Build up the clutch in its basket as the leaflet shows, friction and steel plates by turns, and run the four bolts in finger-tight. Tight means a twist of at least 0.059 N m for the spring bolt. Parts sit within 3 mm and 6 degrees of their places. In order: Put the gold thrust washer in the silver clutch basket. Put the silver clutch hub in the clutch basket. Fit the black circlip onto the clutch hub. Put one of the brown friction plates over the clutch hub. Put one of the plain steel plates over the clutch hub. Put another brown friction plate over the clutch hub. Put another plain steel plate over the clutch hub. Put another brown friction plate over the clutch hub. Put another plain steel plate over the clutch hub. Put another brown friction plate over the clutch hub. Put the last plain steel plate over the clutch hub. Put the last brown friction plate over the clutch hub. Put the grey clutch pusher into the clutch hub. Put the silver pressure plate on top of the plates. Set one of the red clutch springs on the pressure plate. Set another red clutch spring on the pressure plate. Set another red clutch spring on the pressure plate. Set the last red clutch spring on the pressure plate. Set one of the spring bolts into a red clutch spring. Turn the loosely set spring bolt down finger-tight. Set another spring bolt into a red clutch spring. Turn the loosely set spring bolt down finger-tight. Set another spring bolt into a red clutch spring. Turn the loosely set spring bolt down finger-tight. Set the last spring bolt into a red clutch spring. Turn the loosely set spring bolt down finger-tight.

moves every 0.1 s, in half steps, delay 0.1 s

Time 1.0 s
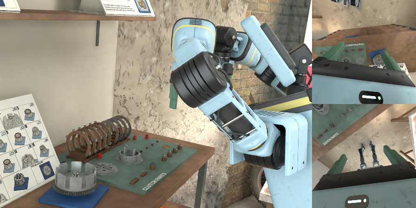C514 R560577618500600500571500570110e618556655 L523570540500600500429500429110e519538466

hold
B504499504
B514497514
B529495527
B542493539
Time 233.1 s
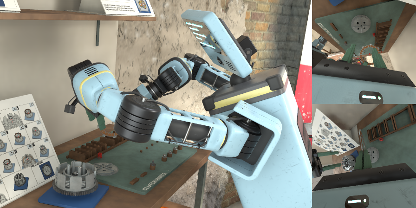C514 R473601609425565487535556575002e542562688 L455600579520583552434472570050e488568488

R497504463471498508500 L522506546514516498500
R499502467475496507500 L524510546514514500500
R499502476481498505500 L522514544512512500500
R498500486489500505500 L519510537510508499500
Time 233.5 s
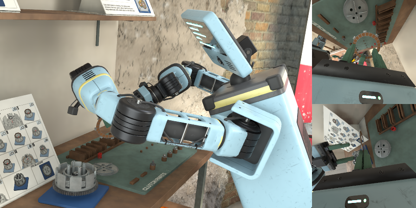C514 R472602602422557473531572562002e541570689 L460601589527577558443464574050e485571492

L514508526506506499500
L510506516504504499500
L503502507
hold
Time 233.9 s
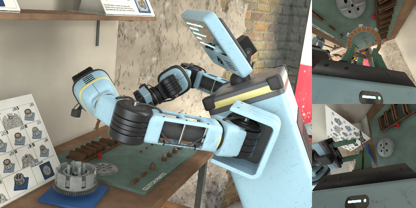C514 R472602600421555472530574560002e540572689 L463603594530574560445462575050e484573495

hold
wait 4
L502504502
L501508504
L503514508498500500500
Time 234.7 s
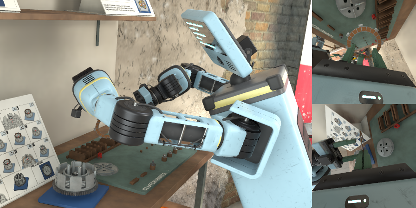C514 R472602601421555472530574560002e540572689 L463603594530574560445461574050e484573495

L505516511
L507516511
L505514509
L503510507
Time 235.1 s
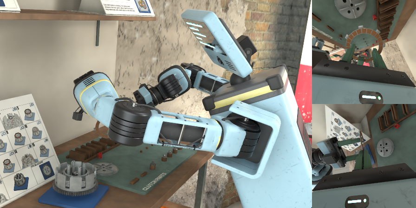C514 R472602601421555472530574560002e540572689 L464607597530575560445462575050e483574496

L503506507
hold
L500500500500500502522
hold
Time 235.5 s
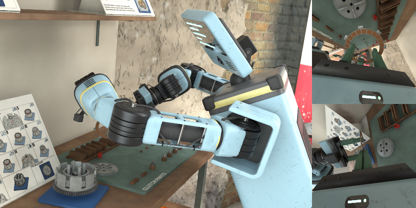C514 R472602601421555472530574560002e540572689 L464608598530575559445462575050e483574497

hold
hold
R500500502
hold
R500500500500500500500
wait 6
R500500502
